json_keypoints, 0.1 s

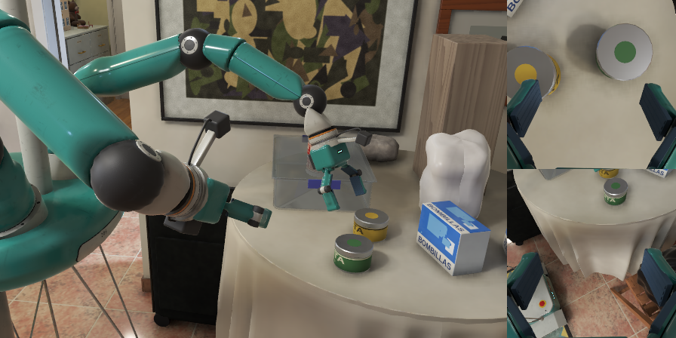R 537 -300 260, 35 79 -51, 89 -44 -7, 96. L 735 46 113, 41 -30 -86, -59 -81 0, 96. Camera 629 -918 573, -10 92 -38, 99 11 2
{"right": {"points": [495.7, -394.4, 321.3, 485.5, -274.5, 263.9, 589.3, -325.7, 255.9]}, "left": {"points": [685.9, 81.8, 216.0, 701.3, -1.1, 112.8, 769.2, 92.8, 112.5]}}

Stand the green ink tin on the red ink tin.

{"right": {"points": [496.0, -394.4, 321.1, 485.8, -274.5, 263.7, 589.6, -325.6, 255.8]}, "left": {"points": [697.0, 44.9, 193.0, 710.1, -39.9, 91.1, 782.1, 51.0, 90.7]}}
